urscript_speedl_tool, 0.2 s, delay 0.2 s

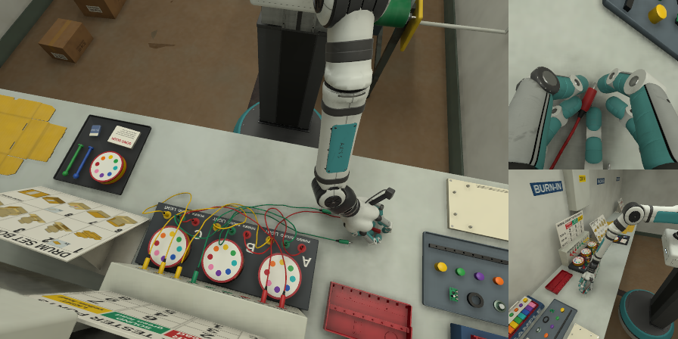R 311 795 141, 66 71 -25, -54 22 -82, 28, tips 0 -22 146, 21 -7 146, 13 18 147, -11 17 146, -19 -8 146. Base. Camera 819, -5 92 39, 100 6 0

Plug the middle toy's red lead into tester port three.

speedl(in_tool([0.000, 0.001, -0.005, 0.00, 0.00, 0.00]), a=5)
rq_move(227)
set_thumb([0.000, 0.003, -0.004])
set_index([-0.001, 0.000, -0.006])
set_middle([-0.002, -0.002, -0.006])
set_ring([-0.001, -0.003, -0.006])
set_little([0.001, -0.001, -0.006])
set_base([0.000, 0.000, 0.00])
